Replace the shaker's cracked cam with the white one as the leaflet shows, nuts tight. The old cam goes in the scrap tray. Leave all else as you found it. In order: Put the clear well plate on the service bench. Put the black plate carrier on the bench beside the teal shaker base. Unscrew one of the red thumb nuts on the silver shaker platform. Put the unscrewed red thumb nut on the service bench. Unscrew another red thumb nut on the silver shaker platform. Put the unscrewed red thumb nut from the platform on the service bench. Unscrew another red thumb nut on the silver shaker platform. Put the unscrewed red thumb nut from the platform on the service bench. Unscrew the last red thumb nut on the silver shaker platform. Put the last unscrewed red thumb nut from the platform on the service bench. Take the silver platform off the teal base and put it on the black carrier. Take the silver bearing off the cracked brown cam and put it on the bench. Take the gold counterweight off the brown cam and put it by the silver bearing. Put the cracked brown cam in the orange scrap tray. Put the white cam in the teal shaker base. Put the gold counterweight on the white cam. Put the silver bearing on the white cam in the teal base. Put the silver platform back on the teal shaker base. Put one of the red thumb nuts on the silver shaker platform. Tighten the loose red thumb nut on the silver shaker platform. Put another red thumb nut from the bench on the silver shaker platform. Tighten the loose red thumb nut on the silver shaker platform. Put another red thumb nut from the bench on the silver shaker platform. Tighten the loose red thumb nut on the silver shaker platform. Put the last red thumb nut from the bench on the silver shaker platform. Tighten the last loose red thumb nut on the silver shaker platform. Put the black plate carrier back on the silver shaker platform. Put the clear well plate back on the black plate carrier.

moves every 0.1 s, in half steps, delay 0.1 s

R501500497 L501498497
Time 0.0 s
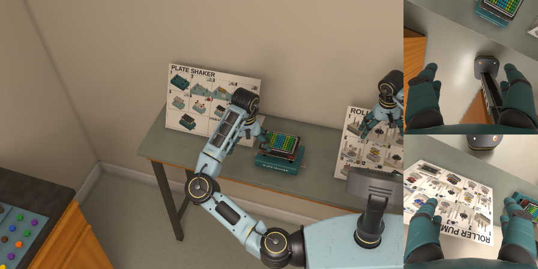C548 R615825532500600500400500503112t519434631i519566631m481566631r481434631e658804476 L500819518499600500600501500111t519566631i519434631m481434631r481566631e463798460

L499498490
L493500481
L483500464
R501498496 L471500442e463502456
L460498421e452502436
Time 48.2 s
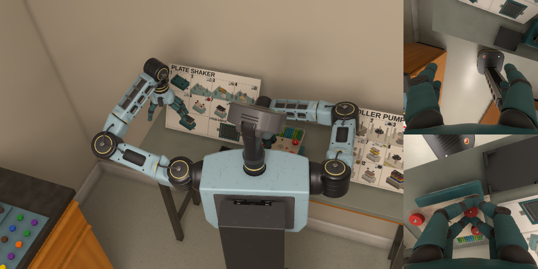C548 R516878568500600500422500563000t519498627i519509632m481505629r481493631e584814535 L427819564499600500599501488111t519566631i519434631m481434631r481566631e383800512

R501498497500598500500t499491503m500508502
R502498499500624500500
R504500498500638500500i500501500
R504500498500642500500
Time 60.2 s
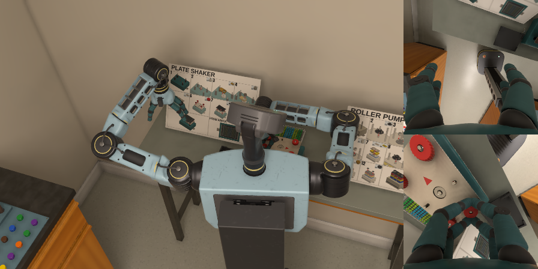C548 R515878568500600500426500433000t519497629i519506630m481504630r481497630e584822533 L427819564499600500599501488111t519566631i519434631m481434631r481566631e383800512

R501498497500354500500
R503498496500354500500
R503498496501354502500
R502498499500354500500
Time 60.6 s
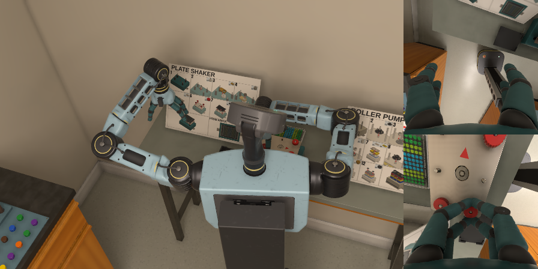C548 R515878567500600499492499400000t519497629i519506630m481503630r481497630e584821534 L427819564499600500599501488111t519566631i519434631m481434631r481566631e383800512

R502498499500354500500
R502498499500354500500
R501498497501356502500r500546447
R503498496501356502500t500531474
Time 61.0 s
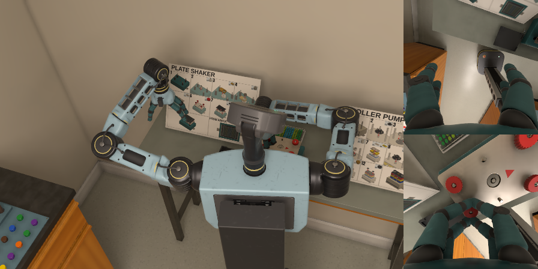C548 R516878567500600499570499428000t519500627i519505630m481502629r481497631e584819534 L427819564499600500599501488111t519566631i519434631m481434631r481566631e383800512

R503498496500354500500i500454448m500457450r500546446
R503498496500354500500t500529475
R503498496500354500500
R503498496501354502500i500453447
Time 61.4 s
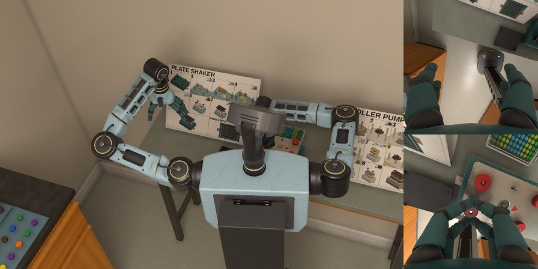C548 R516877567501600499600499505000t519500627i519506631m481502629r481496631e584817534 L427819564499600500599501488111t519566631i519434631m481434631r481566631e383800512

R504498498501354502500r500547445
R504498498500354500500i500453446
R502500499500354500500r500547444
R501500497500354500500
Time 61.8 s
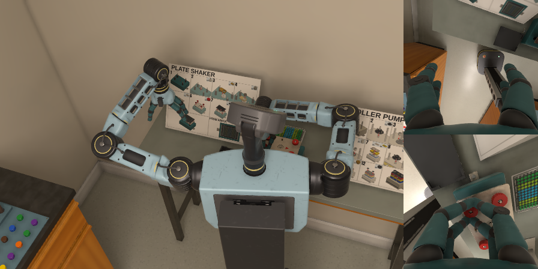C548 R517877568501600500561500579000t519500627i519507632m481502629r481495632e584816534 L427819564499600500599501488111t519566631i519434631m481434631r481566631e383800512

R501500497501354502500
R501498497500356500500i500452445
R502498499500356500500m500460454
R501498497500354500500
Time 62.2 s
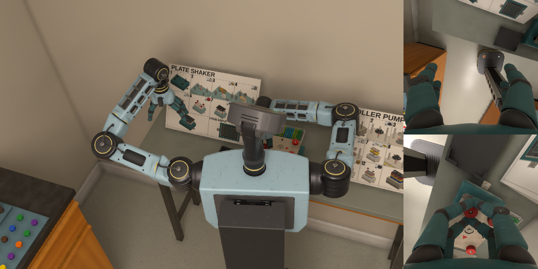C548 R516877568500600501470500596000t519500627i519507632m481499628r481495632e584815535 L427819564499600500599501488111t519566631i519434631m481434631r481566631e383800512

R501500497500362500500
R501500497500402500500
R501498497500448500500
hold
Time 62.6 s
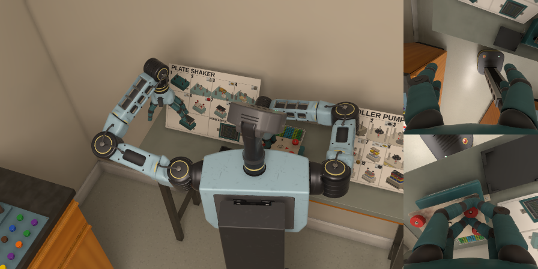C548 R515877568500600501420500559000t519500627i519507632m481499628r481495632e584814535 L427819564499600500599501488111t519566631i519434631m481434631r481566631e383800512

Rt499528478i500453449m500461458r500547447
Rt499524483i500456459m500465467r500544457
Rt499521486i500459465m500468473r500541463
Rt499517489i500463470m500472477r500538468
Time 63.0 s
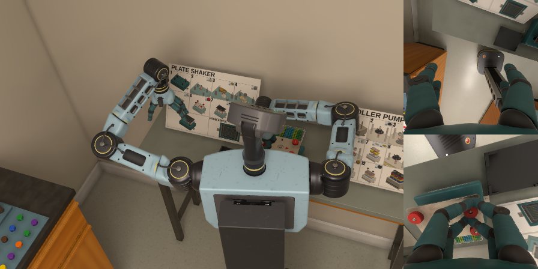C548 R515877568500600501419500558000t519500627i519507632m481499627r481493633e584814535 L427819564499600500599501488111t519566631i519434631m481434631r481566631e383800512

Rt500501498i500482487m500491493r500519486
R503500496t500481503i500509497m500518502r500491497
Rt500474504i500520499m500527504r500481498
hold
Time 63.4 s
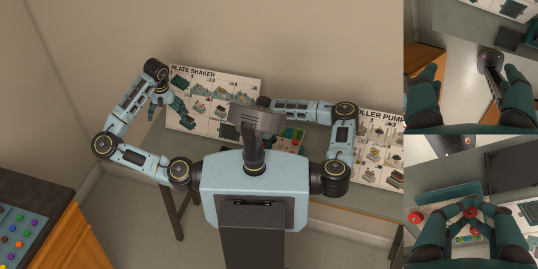C548 R515877568500600501419500558012t519485630i519513630m481511629r481487630e584814535 L427819564499600500599501488111t519566631i519434631m481434631r481566631e383800512

Rm500517502
hold
Rm500503500
hold
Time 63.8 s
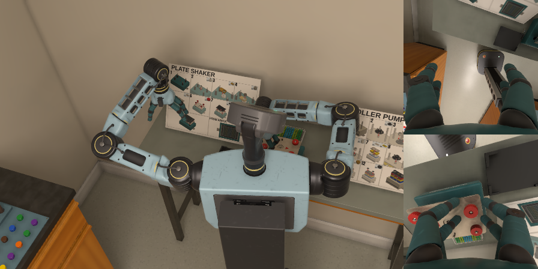C548 R515877568500600501419500558038t519473631i519527631m481527631r481473631e584814535 L427819564499600500599501488111t519566631i519434631m481434631r481566631e383800512

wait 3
R502498499500502500500
R502498499500506500500
R502498499500528500500
R501500497500562500500
R503500496500596500500
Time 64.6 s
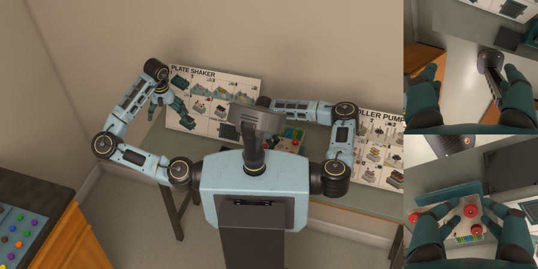C548 R515877568500600500422500562038t519473631i519527631m481527631r481473631e584814535 L427819564499600500599501488111t519566631i519434631m481434631r481566631e383800512

R504500498500618500500e500498500
R510498497500616500500
R519498498500600500500
R527498496500572500500
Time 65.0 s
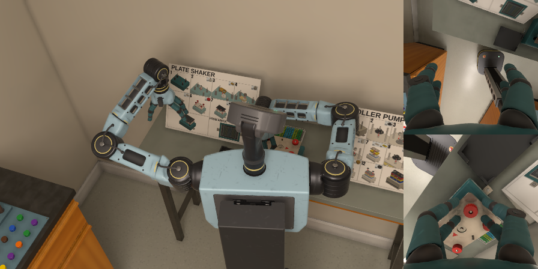C548 R516877568500600500478500598038t519473631i519527631m481526631r481473631e585814534 L427819564499600500599501488111t519566631i519434631m481434631r481566631e383800512

R527500496500546500500
R522500496500524500500
R512500497
R505500497502504499500
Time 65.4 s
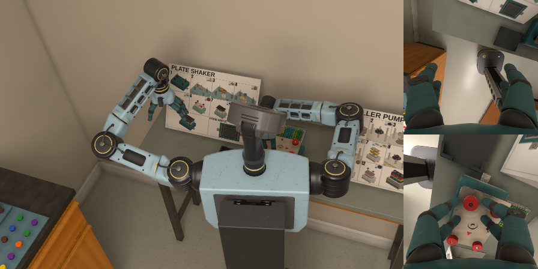C548 R520877568500600500505500600038t519473631i519527631m481527631r481473631e588814533 L427819564499600500599501488111t519566631i519434631m481434631r481566631e383800512

hold
hold
hold
Rt500506500i500495500m500495500r500505500
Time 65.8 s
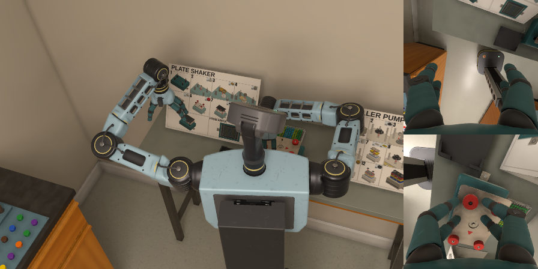C548 R521878568501600501507499600038t519473631i519527631m481527631r481473631e588814533 L427819564499600500599501488111t519566631i519434631m481434631r481566631e383800512

Rt500512500i500489500m500489500r500511500
Ri500489500m500489500r500511500
Rt500503499i500495499m500495499r500505499
Rt500503498i500495498m500495498r500505498
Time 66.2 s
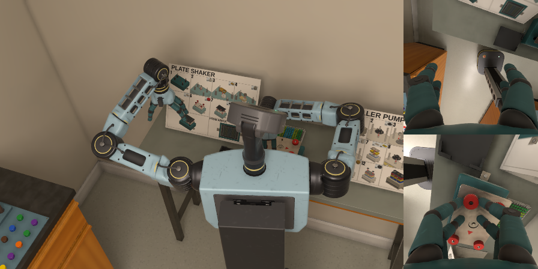C548 R521878568501600501507499600023t519481632i519520631m481517631r481482631e588814533 L427819564499600500599501488111t519566631i519434631m481434631r481566631e383800512

Rt500506498i500492498m500494498r500506498
hold
hold
hold
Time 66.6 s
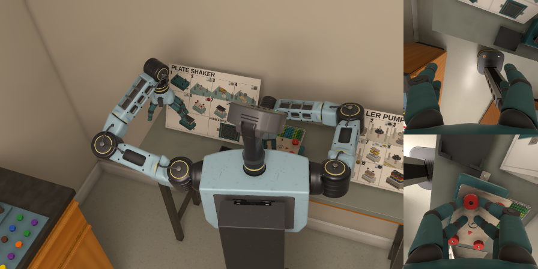C548 R521878568501600500507499600022t519482631i519520631m481512629r481488629e588814533 L427819564499600500599501488111t519566631i519434631m481434631r481566631e383800512

Ri500492498
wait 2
R501496497
R501492497
R502482499
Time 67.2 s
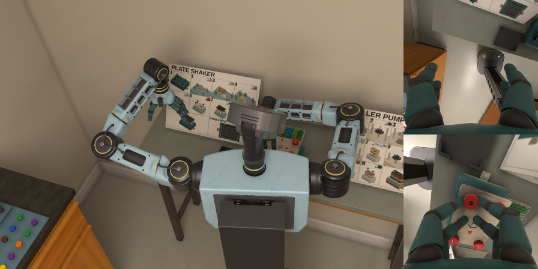C548 R521877568501600500507499600022t519482631i519520631m481511629r481488629e588814533 L427819564499600500599501488111t519566631i519434631m481434631r481566631e383800512

R504476498
R504474498
R501478497
hold
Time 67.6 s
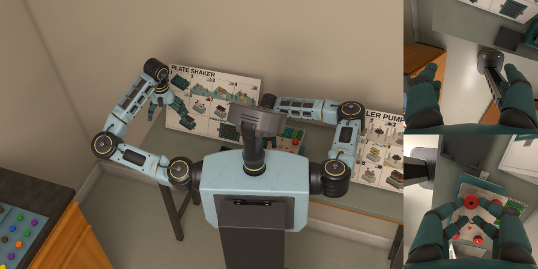C548 R521874568501600501507499600022t519482631i519520631m481511629r481488629e588813533 L427819564499600500599501488111t519566631i519434631m481434631r481566631e383800512

hold
hold
hold
R505492497500506500500
R513484498500514500500
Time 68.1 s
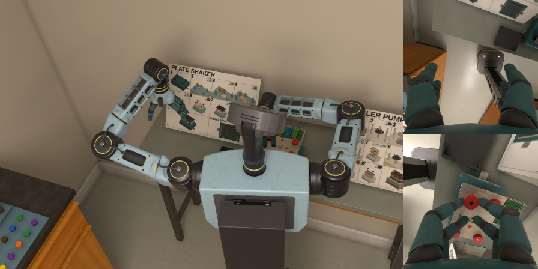C548 R521873568501600501507499600022t519482631i519520631m481511629r481488629e588812533 L427819564499600500599501488111t519566631i519434631m481434631r481566631e383800512

R525480501500536500500
R539482503500556500500
R551490504500578500500
R558496505500590500500
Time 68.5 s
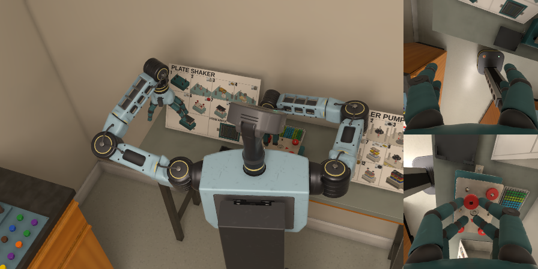C548 R526870568501600500535499594022t519482631i519520631m481511629r481488629e593811531 L427819564499600500599501488111t519566631i519434631m481434631r481566631e383800512

R563502505500596500500
R565504506500598500500
R565504506500600500500
R563504507500600500500
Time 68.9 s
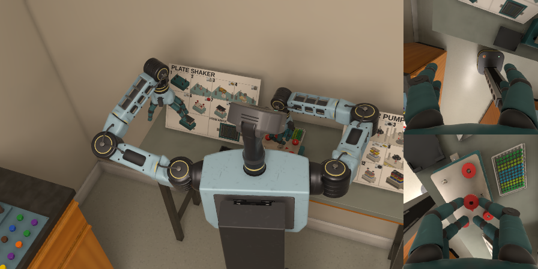C548 R537870569501600500580500560022t519482631i519520631m481511629r481488629e600811527 L427819564499600500599501488111t519566631i519434631m481434631r481566631e383800512

R563504507499600498500
R563504505499598498500
R563502505499598498500
R561502506500598500500
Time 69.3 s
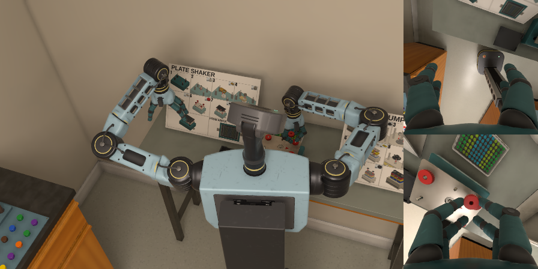C548 R546871570500600499599500513022t519482631i519520631m481511629r481488629e604812524 L427819564499600500599501488111t519566631i519434631m481434631r481566631e383800512

R563504507500600500500e530494474
R563504507500600500500e526498476
R563504507500600500500e524496477
R563504507500598500500
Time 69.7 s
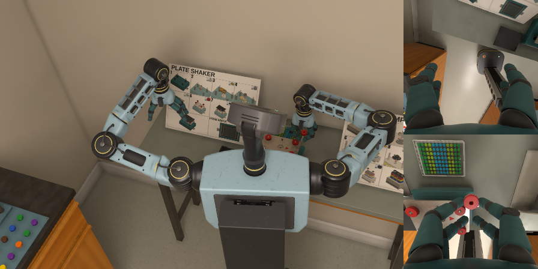C548 R557872572499600499586500449022t519482631i519520631m481511629r481488629e611812518 L427819564499600500599501488111t519566631i519434631m481434631r481566631e383800512

R559512507500592500500
R554524505500584500500
R541554502500562500500
R527584500499540498500i500491497
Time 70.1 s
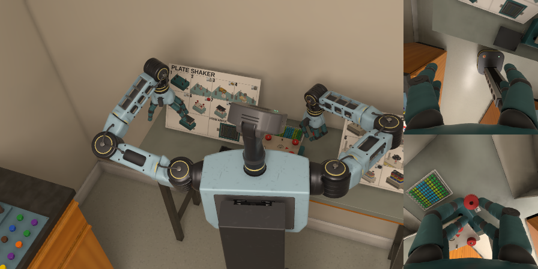C548 R565874573498600499554500416022t519482631i519520631m481511629r481488629e614812515 L427819564499600500599501488111t519566631i519434631m481434631r481566631e383800512

R515608499499520498500
R506614499
R501598497
R498572496
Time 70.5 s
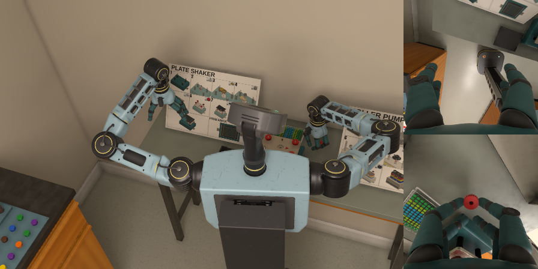C548 R568894573499600498542499409021t519482631i519519631m481511629r481488629e612820515 L427819564499600500599501488111t519566631i519434631m481434631r481566631e383800512

R500542496
R500522496
hold
hold
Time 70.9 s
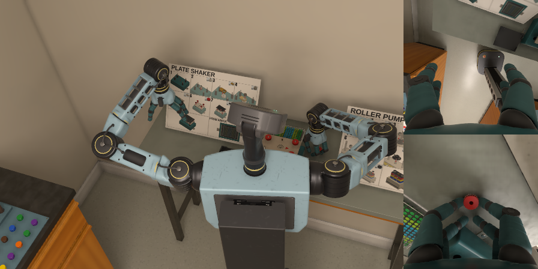C548 R568900573499600499543499410021t519482631i519519631m481511629r481488629e611823516 L427819564499600500599501488111t519566631i519434631m481434631r481566631e383800512

R500502500
hold
hold
R501502497501500502500
hold
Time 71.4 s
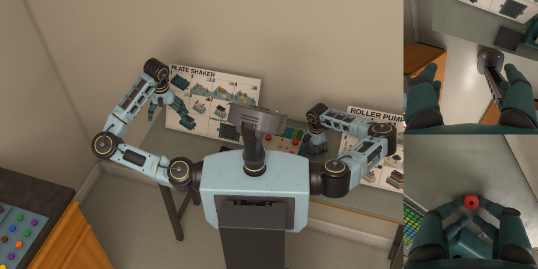C548 R568900573499600499543499410021t519483631i519520631m481511629r481488629e611823516 L427819564499600500599501488111t519566631i519434631m481434631r481566631e383800512

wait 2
Rt500502500i500495499
Rt500501500i500501500
Rt500498500i500502500m500502500r500498500
Rt500495500i500504500m500505500r500495500
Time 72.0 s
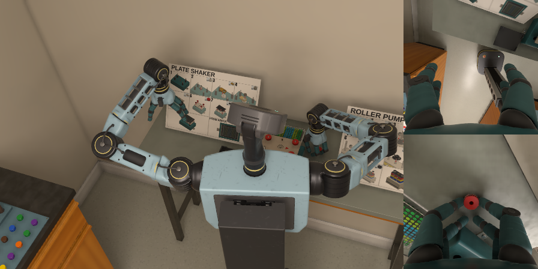C548 R568900573499600499543500410022t519482631i519521631m481511629r481488629e612823515 L427819564499600500599501488111t519566631i519434631m481434631r481566631e383800512

Rt500490500i500509500m500512501r500489501
Rt500489500i500510500m500512502r500488502
Rt500490500i500511500m500510502r500490502
Ri500509500m500506501
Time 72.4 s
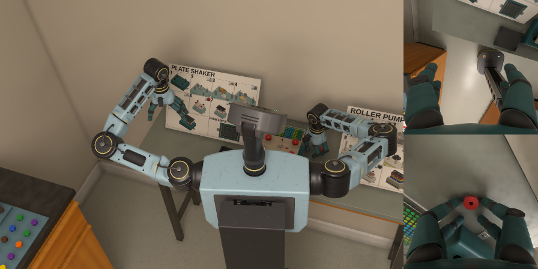C548 R568900573499600499543500410040t519472631i519528631m481523630r481477630e612823515 L427819564499600500599501488111t519566631i519434631m481434631r481566631e383800512

Rt499496500
Rt499500500i500500501m500503500r500498500
Rt500503500i500495500m500497499r500504499
Rt500505500i500492500m500494499r500506499
Ri500492499
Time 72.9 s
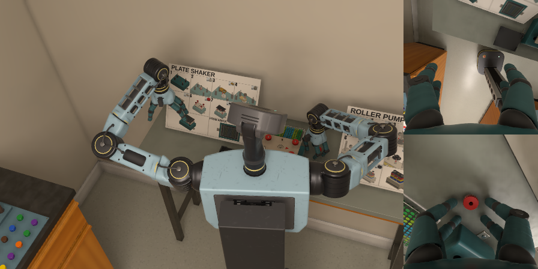C548 R568900573499600499543500410044t518471631i519531631m481525630r481475631e612823515 L427819564499600500599501488111t519566631i519434631m481434631r481566631e383800512

Rt500504499i500493499
R499500498m500499500r500500499
R501488497t500502500i500498500m500502500r500498500
R501468497i500500501m500503501r500497501
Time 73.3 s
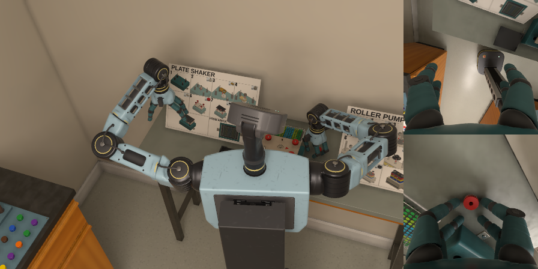C548 R568900573499600499543500410034t518475630i519525630m481520630r481480630e612823515 L427819564499600500599501488111t519566631i519434631m481434631r481566631e383800512

R501436497t500498501i500503501m500506501r500494501
R499410498r500495501
R497390499500504500500
R491386500498510501500t500499500e505456502
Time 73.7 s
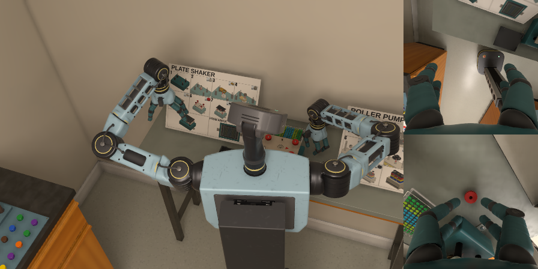C548 R568889573498600500543500410036t518474631i519526631m481526631r481474631e614818514 L427819564499600500599501488111t519566631i519434631m481434631r481566631e383800512

R478402500497532499500e496458511
R460426504497558499500
R436456506499588498500
R418476511500610500500
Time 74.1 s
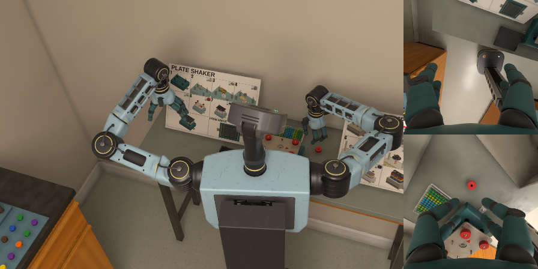C548 R563874574498600499522500402038t518473631i519527631m481526631r481473631e612812517 L427819564499600500599501488111t519566631i519434631m481434631r481566631e383800512

R407490510500622500500
R404496509500628500500
R404498509500630500500
R404500509500630500500
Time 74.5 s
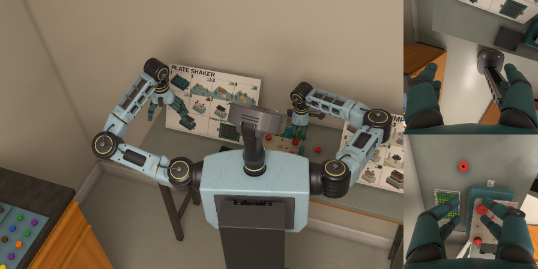C548 R549872576499600500462500407038t518473631i519527631m481526631r481473631e605813523 L427819564499600500599501488111t519566631i519434631m481434631r481566631e383800512

R404500509500630500500
R406500508500630500500
R410498508501626502500
R417496507501616502500
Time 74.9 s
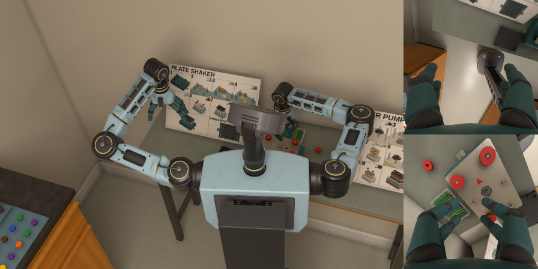C548 R533872579500600500409500460038t518473631i519527631m481526631r481473631e593814531 L427819564499600500599501488111t519566631i519434631m481434631r481566631e383800512

R436496505501592502500
R457498503501564502500
R479500502501536502500
hold
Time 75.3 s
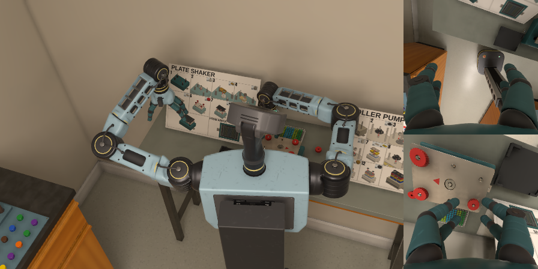C548 R520871581500600500402500520038t518473631i519527631m481526631r481473631e583815535 L427819564499600500599501488111t519566631i519434631m481434631r481566631e383800512

hold
R501498497
hold
hold
R503506496t500505500i500495500m500496500r500505500
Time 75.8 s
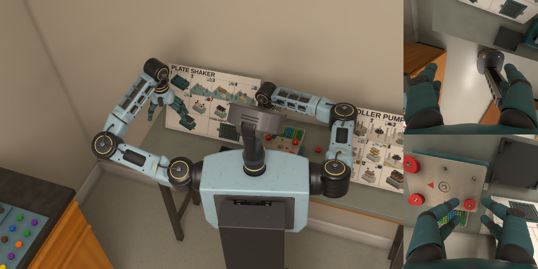C548 R520871581500600500403499524038t518473631i519527631m481526631r481473631e582815535 L427819564499600500599501488111t519566631i519434631m481434631r481566631e383800512

R505514497
R505526497t500505500m500496500
R504530498t500504500i500495500m500496500r500505500
R502528499t500501500i500498500m500498500r500502500
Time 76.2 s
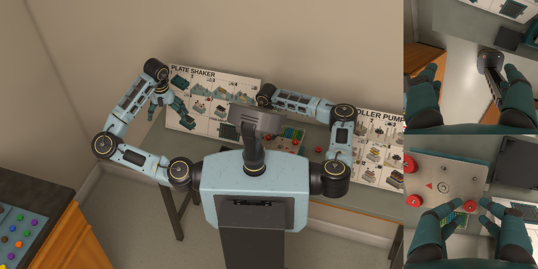C548 R520874581499600500403499524028t518478631i519522631m481523631r481478631e582816535 L427819564499600500599501488111t519566631i519434631m481434631r481566631e383800512

R503520496t500504499i500493499m500493499r500507499
R503510496t500501500i500498500m500498500r500502500
Rt500504499i500494498m500494498r500506498
Rt500500501i500501501m500501501r500499501
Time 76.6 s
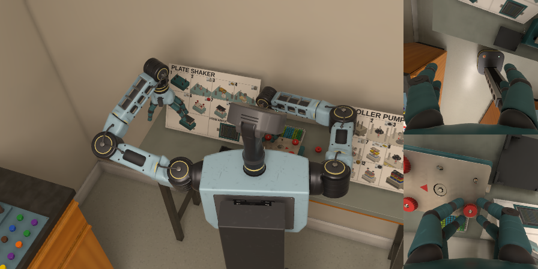C548 R520878581500600500403499523018t518482630i519516630m481517630r481484630e582818535 L427819564499600500599501488111t519566631i519434631m481434631r481566631e383800512

Ri500502501r500498501
Rm500502501
hold
Rt500506500i500495500m500495500r500505500
hold
Rt500506500i500494500m500495500r500505500
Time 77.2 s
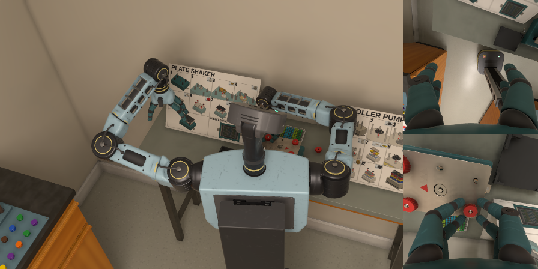C548 R520878581499600500403499524017t518484631i519517631m481517631r481483631e582818535 L427819564499600500599501488111t519566631i519434631m481434631r481566631e383800512

Rt500506500i500495500m500495500r500505500
Rt500506500i500495500m500495500r500505500
Rt500506500i500495500m500495500r500505500
Rt500505500i500495500m500495500r500505500
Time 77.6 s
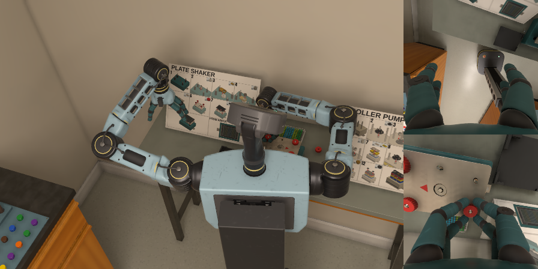C548 R520878581499600500403499523003t518491632i519511631m481511631r481489631e582818535 L427819564499600500599501488111t519566631i519434631m481434631r481566631e383800512

Ri500495500m500495500r500505500
Ri500495500m500495500r500505500
Rt500514493i500481490m500482490r500519490
Rt500526483i500465474m500466475r500535474
